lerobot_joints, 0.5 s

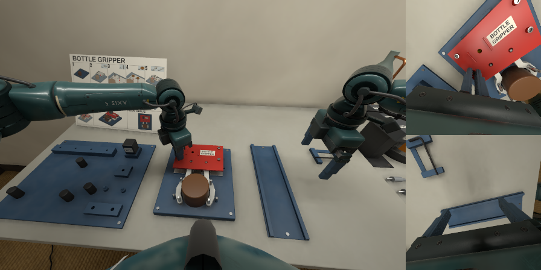R joints 95 69 -91 115 -87 93 -39, 401 -310 937, 0 0 -100, -100 9 0, 110. L joints 94 27 -99 99 -87 83 -167, 448 77 890, 0 0 -100, -85 -52 0, 8. Torso joints 342. Base. Head 0 42. Camera 113 0 1277, 74 0 -67, 0 -100 0
{"right_j1.pos": 95.1, "right_j2.pos": 69.2, "right_j3.pos": -90.6, "right_j4.pos": 115.1, "right_j5.pos": -86.5, "right_j6.pos": 93.0, "right_j7.pos": -38.8, "right_grip.pos": 100, "left_j1.pos": 94.4, "left_j2.pos": 27.2, "left_j3.pos": -98.8, "left_j4.pos": 99.1, "left_j5.pos": -87.2, "left_j6.pos": 82.6, "left_j7.pos": -167.0, "left_grip.pos": 7, "t1.pos": 341.9, "forward.pos": 0.0, "left.pos": 0.0, "turn_left.pos": 0.0, "pan.pos": 0.1, "tilt.pos": 42.0}

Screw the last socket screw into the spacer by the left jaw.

{"right_j1.pos": 95.1, "right_j2.pos": 69.2, "right_j3.pos": -90.6, "right_j4.pos": 115.1, "right_j5.pos": -86.5, "right_j6.pos": 93.0, "right_j7.pos": -38.8, "right_grip.pos": 100, "left_j1.pos": 94.3, "left_j2.pos": 27.2, "left_j3.pos": -98.8, "left_j4.pos": 99.1, "left_j5.pos": -87.2, "left_j6.pos": 82.6, "left_j7.pos": -167.0, "left_grip.pos": 21, "t1.pos": 342.0, "forward.pos": 0.0, "left.pos": 0.0, "turn_left.pos": 0.0, "pan.pos": -0.1, "tilt.pos": 42.0}
